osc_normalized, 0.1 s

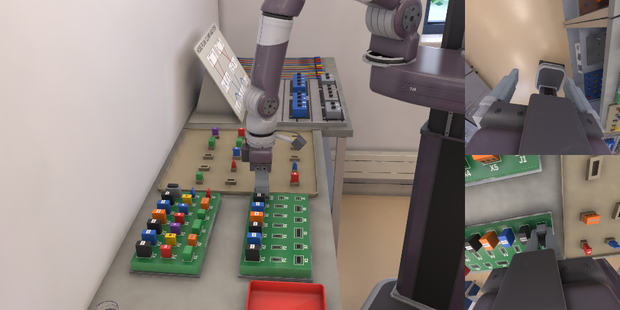R 414 -344 57, 0 0 -100, -87 -49 0, 17. L 523 195 194, 0 0 -100, 0 -100 0, 94. Base. Camera 1205 176 644, -70 -54 -46, -59 81 -4

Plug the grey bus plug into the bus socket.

[0.000, -0.001, -0.025, 0.000, 0.000, 0.000, 1.00, -0.002, 0.003, 0.000, 0.000, 0.000, 0.000, -1.00, 0.000, 0.000, 0.000]
